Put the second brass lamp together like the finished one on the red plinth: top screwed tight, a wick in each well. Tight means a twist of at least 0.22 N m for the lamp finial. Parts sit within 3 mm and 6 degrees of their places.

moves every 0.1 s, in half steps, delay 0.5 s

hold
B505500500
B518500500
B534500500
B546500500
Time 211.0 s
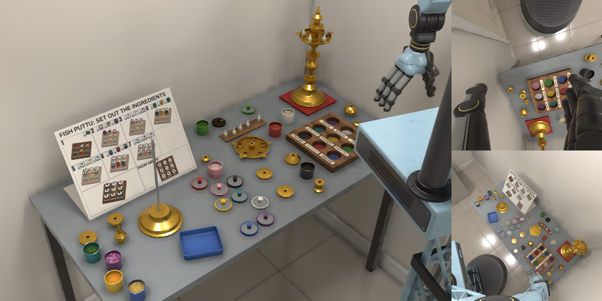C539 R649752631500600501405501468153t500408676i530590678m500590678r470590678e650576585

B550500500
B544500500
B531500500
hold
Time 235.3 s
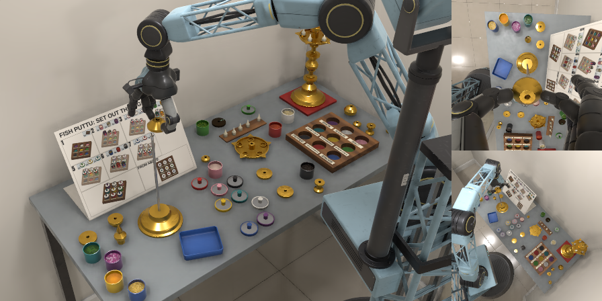C539 R449729557495600499440498580049t500464659i530594676m500535662r470594677e562634530

R502524500502500498500
R500532498505500493500
R499532496512500483500
R496530497519500476500
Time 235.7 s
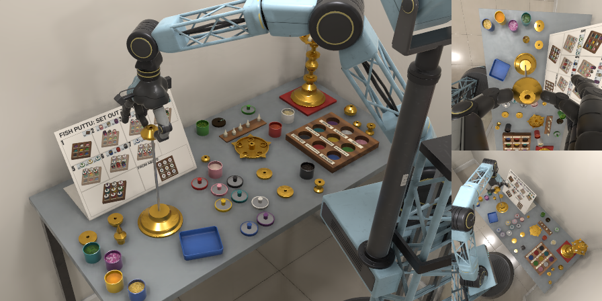C539 R447733556496600501440497580049t500464659i530594676m500535662r470594677e559635530

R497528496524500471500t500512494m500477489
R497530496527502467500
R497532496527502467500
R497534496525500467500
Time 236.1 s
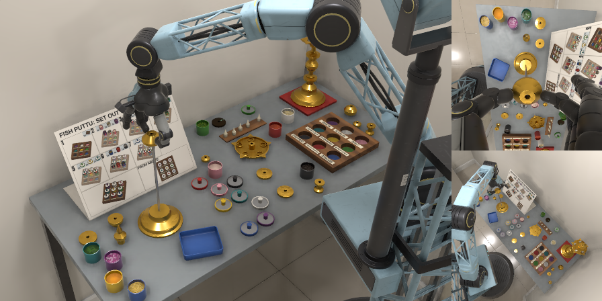C539 R448739556501600505440497580049t500464659i530594676m500535662r470594677e555638529

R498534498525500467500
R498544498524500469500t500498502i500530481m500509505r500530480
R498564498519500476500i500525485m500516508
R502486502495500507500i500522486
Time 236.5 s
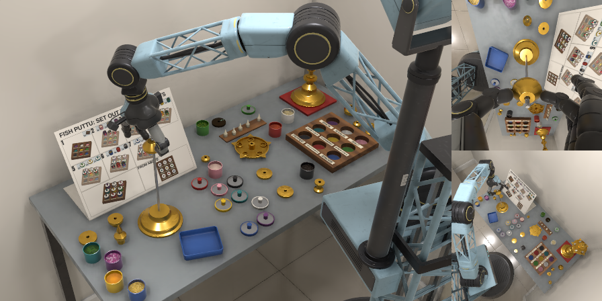C539 R447745556522595521440496580049t500463659i530594676m500535662r470594677e542649522

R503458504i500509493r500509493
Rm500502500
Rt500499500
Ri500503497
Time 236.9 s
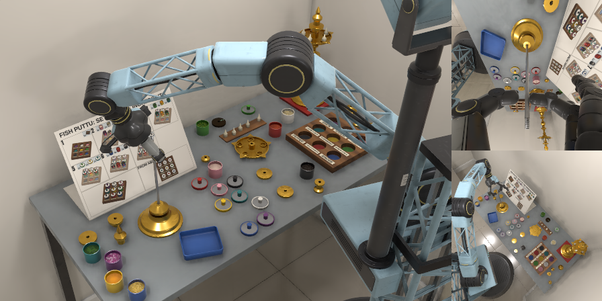C539 R447754555540585534440496580031t500471657i530615664m500524659r470616664e529664516

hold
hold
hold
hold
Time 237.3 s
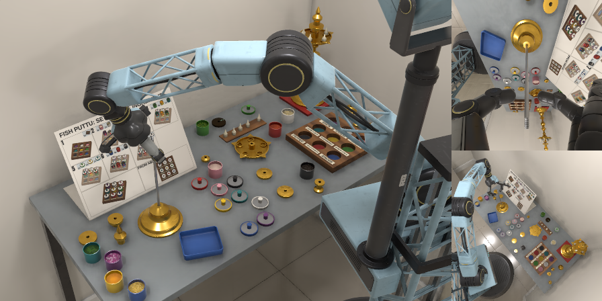C539 R448748556534589530440496580040t500468658i530622660m500530660r470625657e534657519

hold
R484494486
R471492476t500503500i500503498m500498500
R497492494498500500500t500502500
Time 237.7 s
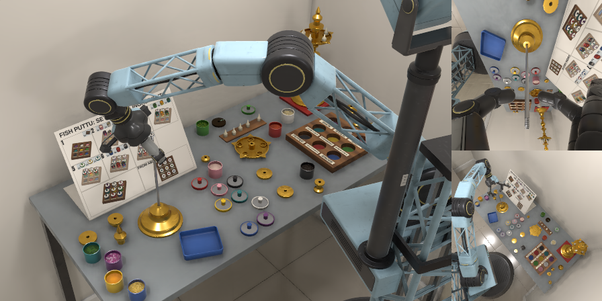C539 R447749556534589530440496580040t500467658i530622659m500530660r470625657e534658519

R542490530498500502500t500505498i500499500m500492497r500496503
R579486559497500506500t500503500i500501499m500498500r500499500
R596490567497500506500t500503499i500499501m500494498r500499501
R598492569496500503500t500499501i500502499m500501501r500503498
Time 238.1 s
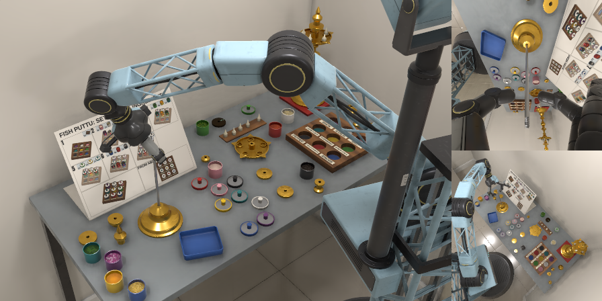C539 R445748554534589530440496580040t500467658i530622659m500530660r470625657e532660518

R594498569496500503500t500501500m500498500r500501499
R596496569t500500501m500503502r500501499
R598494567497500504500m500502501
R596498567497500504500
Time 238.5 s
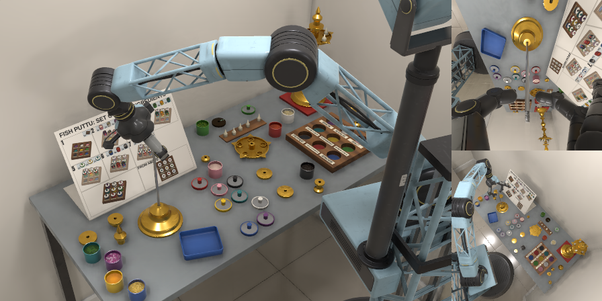C539 R457747562532590529440496580031t500471657i530624658m500525659r470623658e542649521

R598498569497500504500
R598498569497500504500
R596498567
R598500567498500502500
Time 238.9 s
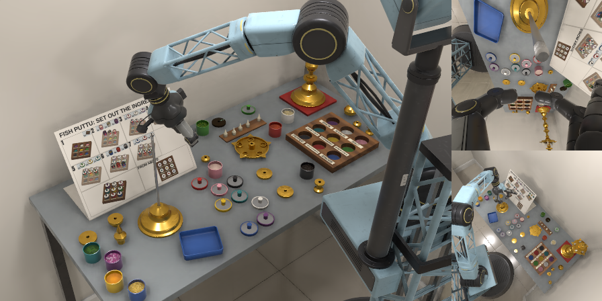C539 R474747574530591527439497580031t500471658i530625657m500525660r470624657e556637526

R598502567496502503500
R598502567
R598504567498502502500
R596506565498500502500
